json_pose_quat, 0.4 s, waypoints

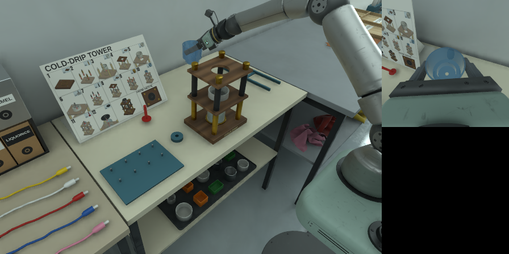R 841 -36 204, 74 37 -57, 45 -89 1, 86. Base. Camera 28 672 690, 57 -49 -66, -65 -76 1
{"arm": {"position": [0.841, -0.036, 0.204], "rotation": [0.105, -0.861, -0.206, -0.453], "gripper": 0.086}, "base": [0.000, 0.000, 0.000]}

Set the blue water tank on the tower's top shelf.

{"arm": {"position": [0.755, -0.002, 0.315], "rotation": [0.087, -0.869, -0.167, -0.458], "gripper": 0.076}}
